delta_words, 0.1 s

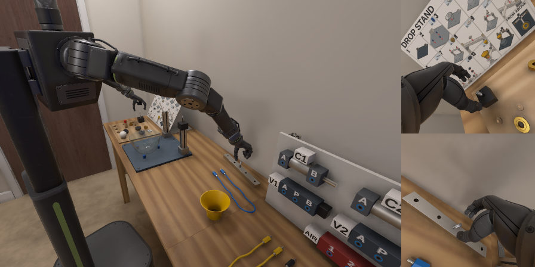R 205 519 810, 0 100 0, 91 0 41, 42, tips 12 12 105, 20 66 105, 5 67 106, -8 34 55, -18 33 50. L -441 488 1400, 0 100 0, -86 0 -50, 60, tips 13 -3 105, 20 -76 106, 5 -75 105, -8 -34 55, -18 -33 50. Base. Camera 590, 1 44 90, 100 -2 0

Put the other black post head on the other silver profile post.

R right 0 tipaway 0 open 1t500500500i500501500r500500500l501500499 L left 2 down 11 away 2 tipaway 0 open 1t500501500i500500500m500500500l500500500 B500500500
